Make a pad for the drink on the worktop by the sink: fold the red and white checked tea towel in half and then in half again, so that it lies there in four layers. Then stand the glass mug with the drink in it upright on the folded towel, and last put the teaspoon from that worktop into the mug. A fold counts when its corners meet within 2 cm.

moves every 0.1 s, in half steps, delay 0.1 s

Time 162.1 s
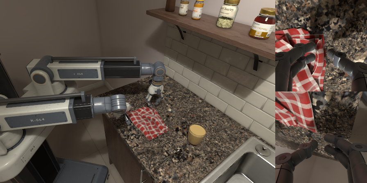C538 R482668413500581559416533456010t500485646i512513647m488513646e458618371 L527678444495600498593505536020t500519645i512482647m488482647e505617443

L498528499
L498524499
L498514499
R498498499
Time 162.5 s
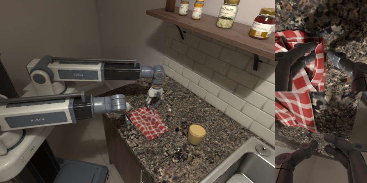C538 R482668413500581559416532456010t500485646i512513647m488513646e458618371 L526684444495600498593506536020t500519645i512482647m488482647e505621443

hold
hold
L496498500t500496500i500506500m500505500
L492498498
L492498498499500502500t500496500m500505500
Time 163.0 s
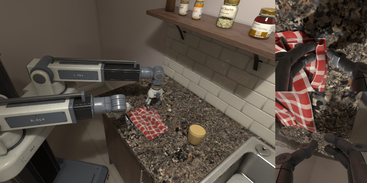C538 R483668413500581559416532456010t500485646i512513647m488513646e458618371 L526684444495600498593506536014t500517645i512486647m488485647e504621443

L493498496t500496500i500506500m500505500
L495498497499500502500t500496500i500506500m500505500
L494496499498500504500t500496500i500506500m500505500
L494496499497500505500t500496500i500506499m500506499
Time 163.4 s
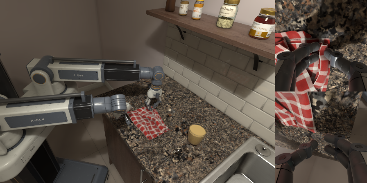C538 R482668413500581559416532456010t500485646i512513647m488513646e458618371 L525684443493600497593508536004t500512645i512492647m488490647e504621443

L494498499499500506500t500496500i500506499m500506499
L496498498t500496500i500506500m500505500
Lt500495500i500505500m500504500
Lt500495500m500505500
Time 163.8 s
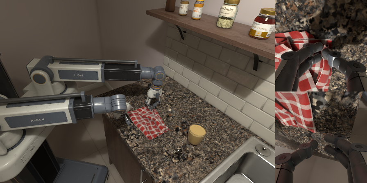C538 R482668413500581559416532456010t500485646i512513647m488513646e458618371 L524684443490599497593511536000t500510646i512496648m488495647e505621443

Lt500494499i500504499
Lt500495498i500506498
Lt500490495i500509496m500508496
Lt500486493i500512494m500511494
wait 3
L494488499
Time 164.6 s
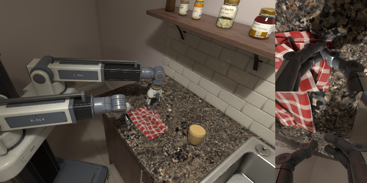C538 R482668413500581559416532456010t500485646i512513647m488513646e458618371 L524684443490599497593511536000t500508646i512497648m488496647e505621443

L492480498
L492474498
L495474497
L495474497
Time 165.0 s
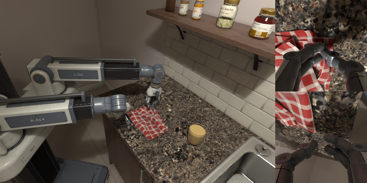C538 R482668413500581559416532456010t500485646i512513647m488513646e458618371 L523680443490599497593510536000t500508646i512497647m488496647e504618443

L492476498
L494484499
hold
hold
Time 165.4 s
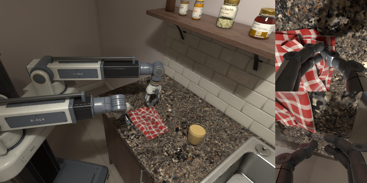C538 R483668413500581559416532456010t500485646i512513647m488513646e458618371 L522677442490599497593511536000t500508646i512497647m488496647e503615443

hold
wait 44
L489498496
L481500492
L478502490
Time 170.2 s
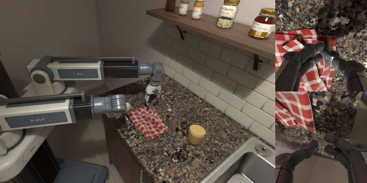C538 R483668413500581559416532456010t500485646i512513647m488513646e458618371 L521677442490599497593511536000t500508646i512497647m488496647e501616442

L476504489m500510496
L476504489
L480502491
L487500495
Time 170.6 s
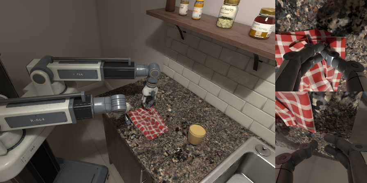C538 R482668413500581559416532456010t500485646i512513647m488513646e458618371 L516679440490599497593510536000t500508646i512497647m488496647e497617441

hold
hold
hold
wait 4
L504498505
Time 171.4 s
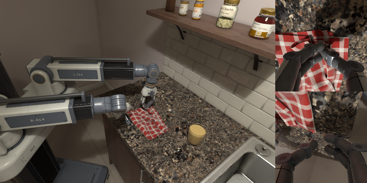C538 R482668413500581559416532456010t500485646i512513647m488513646e458618371 L516679439490599497593511536000t500508646i512497647m488496647e497617440

L509498512
L512500516
L510500515
L510500515
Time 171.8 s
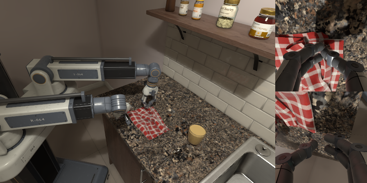C538 R483668413500581559416532456010t500485646i512513647m488513646e458618371 L518679442490599496593511536000t500508646i512497647m488496647e499617443

L511498513
L507498508
hold
hold
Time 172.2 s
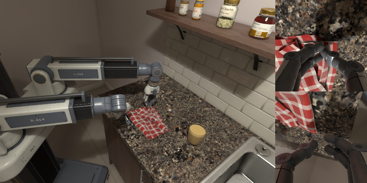C538 R483668413500581559416532456010t500485646i512513647m488513646e458618371 L520679444490599496593511536000t500508646i512497647m488496647e501617445

hold
L488496493
L476494485
L472496480
L476500482
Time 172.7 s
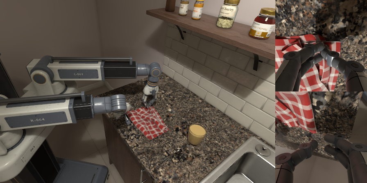C538 R483668413500581559416532456010t500485646i512513647m488513646e458618371 L517679442490599497593510536000t500508646i512497647m488496647e497617442

L482506488
L487512491
L491514495
L496514498
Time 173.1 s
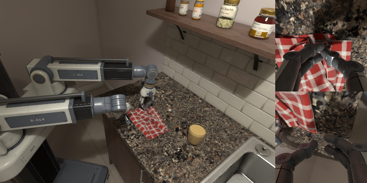C538 R482668413500581559416532456010t500485646i512513647m488513646e458618371 L514681440490599497593510536000t500508646i512497647m488496647e494619441

hold
hold
L498498499
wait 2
L502498505
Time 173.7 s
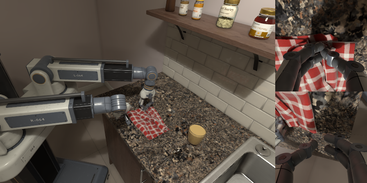C538 R482668413500581559416532456010t500485646i512513647m488513646e458618371 L513683440490599497593511536000t500508646i512497647m488496647e495620441

L503498511
L505498512
L505498512
L507498513
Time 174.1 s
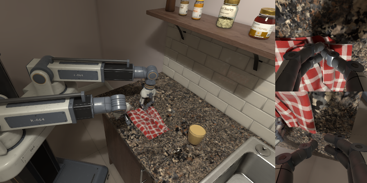C538 R482668413500581559416533456010t500485646i512513647m488513646e458618371 L515683442490599496593511536000t500508646i512497647m488496647e496620443

L505500512
hold
L499498502
hold
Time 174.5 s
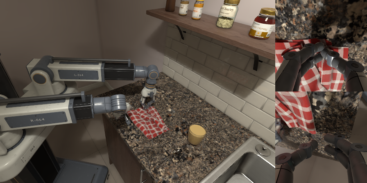C538 R482668413500581559416532456010t500485646i512513647m488513646e458618371 L516683444490599497593511536000t500508646i512497647m488496647e497621444

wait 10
L505498503
L511498506
L512498507
L512496507
